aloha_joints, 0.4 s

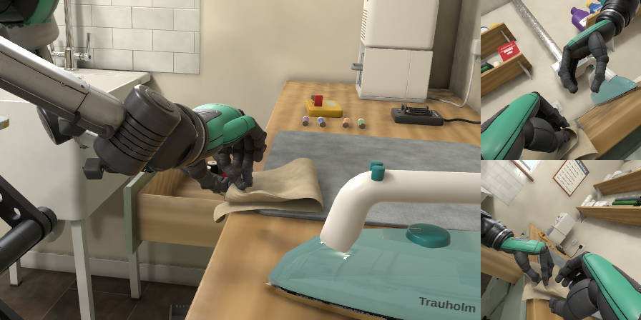R joints 118 55 -138 104 -155 -31 -123, 497 -89 250, 17 55 -82, 23 78 58, 27, tips 15 26 124, 21 67 125, 4 68 126, -13 68 122, -28 70 109. L joints 12 23 -47 113 110 35 -95, 508 -11 206, 82 -24 -52, -50 14 -86, 0, tips 15 -38 125, 22 -50 126, 3 -50 127, -12 -47 121, -27 -49 110. Torso joints 244. Camera 607 -720 471, -13 94 -31, 99 15 3
[0.203, 0.404, -0.823, 1.968, 1.924, 0.610, -1.663, 0.00, 0.015, -0.038, 0.125, 0.022, -0.050, 0.126, 0.003, -0.050, 0.127, -0.012, -0.047, 0.121, -0.027, -0.049, 0.110, 2.059, 0.957, -2.401, 1.809, -2.704, -0.543, -2.148, 0.28, 0.015, 0.026, 0.124, 0.021, 0.067, 0.125, 0.004, 0.068, 0.126, -0.013, 0.068, 0.122, -0.028, 0.070, 0.109, 0.244]

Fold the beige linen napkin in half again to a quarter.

[0.209, 0.432, -0.809, 1.970, 1.937, 0.581, -1.643, 0.00, 0.017, -0.059, 0.117, 0.020, -0.038, 0.120, 0.004, -0.041, 0.122, -0.012, -0.047, 0.121, -0.028, -0.050, 0.110, 2.059, 0.957, -2.401, 1.808, -2.704, -0.544, -2.148, 0.28, 0.015, 0.026, 0.124, 0.021, 0.067, 0.125, 0.004, 0.068, 0.126, -0.013, 0.068, 0.122, -0.028, 0.070, 0.109, 0.244]
